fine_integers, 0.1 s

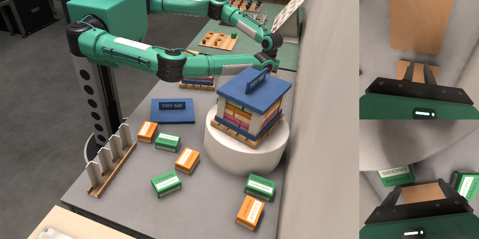R 763 -43 50, 2 1 -100, -100 3 -2, 103. L 767 156 57, -1 0 -100, 100 -3 -1, 26. Base. Camera 812 -1029 778, -29 70 -66, 92 38 0
76319,-4255,5034,-21678,22409,-74,10276,76695,15583,5670,-22545,-21801,133,2566,0,0,0

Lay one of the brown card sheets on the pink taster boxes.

76252,-4306,4465,-21719,22554,124,10321,76946,15570,5351,-22559,-21829,83,2566,5,-2,-1
